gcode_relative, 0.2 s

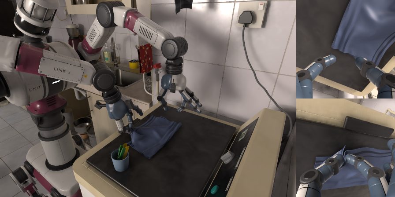R 571 61 40, 11 31 -95, -36 90 25, 0, tips 0 -11 146, 23 77 145, 0 6 147, -23 77 146. L 670 212 85, 2 -3 -100, -92 -40 -1, 33, tips 0 26 145, 23 -100 132, 0 -25 146, -23 -102 129. Camera 988 -352 459, -55 70 -46, 80 60 -3

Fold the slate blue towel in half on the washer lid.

T1 G91 G1 X-2.7 Y-0.4 Z-0.5 A0.8 B0.2 C1.6 S0.1
T2 G91 G1 X-8.8 Y-0.6 Z-1.5 A-1.0 B-0.2 C8.2 S33.4
